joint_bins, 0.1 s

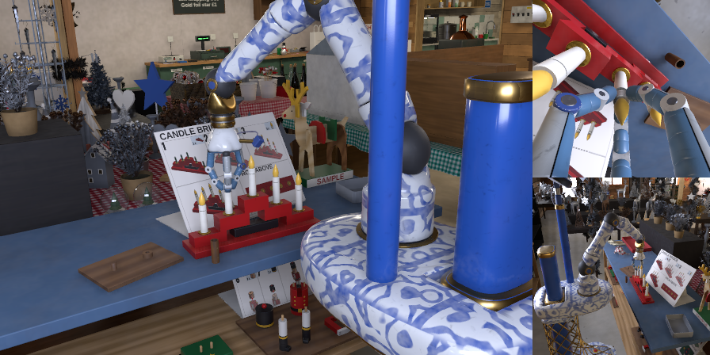R joints -9 27 17 104 -9 51 -68, 473 171 156, -2 0 -100, -14 99 0, 13, tips 0 -15 146, 13 7 146, -13 7 146. Torso joints 592. Base. Camera -634 700 547, 83 -48 -29, -51 -86 -3

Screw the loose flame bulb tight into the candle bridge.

120 127 118 128 134 128 169 0 128 128 128 128 128 128 128 128 128 128 128 128 128
